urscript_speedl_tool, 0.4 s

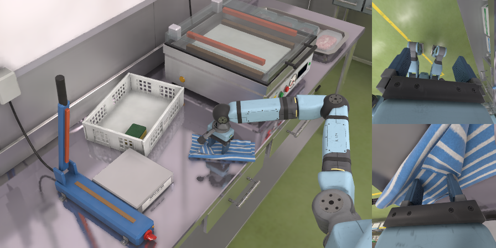R 141 1206 1231, -3 100 2, -78 -3 63, 54. L -30 1041 434, 0 100 0, -15 0 99, 94. Camera 2071, 1 66 75, 100 -1 0

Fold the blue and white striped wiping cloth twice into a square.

speedl(in_tool([0.000, 0.004, 0.000, 0.01, 0.00, 0.00]), a=5) # right
rq_move(85) # right
speedl(in_tool([0.000, 0.000, 0.000, 0.00, 0.00, 0.00]), a=5) # left
rq_move(0) # left
